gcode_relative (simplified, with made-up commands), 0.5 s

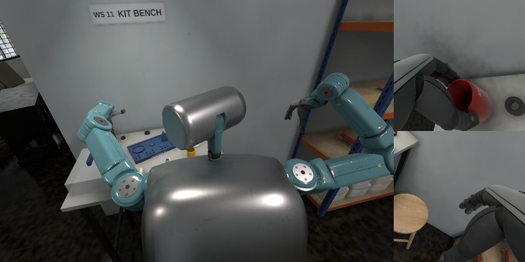R 415 -386 223, 0 0 -100, 100 0 0, 96, tips 15 -12 123, 21 106 124, 4 106 125. L 722 555 58, 0 0 -100, -67 -74 0, 54, tips 15 -13 125, 21 -82 125, 4 -81 125. Base. Camera -210 62 616, 84 -4 -53, -7 -100 -4

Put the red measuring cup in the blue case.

T2 G91 G1 X-17.0 Y-13.3 Z34.9 A-0.4 B-0.2 C-6.0 S38.9
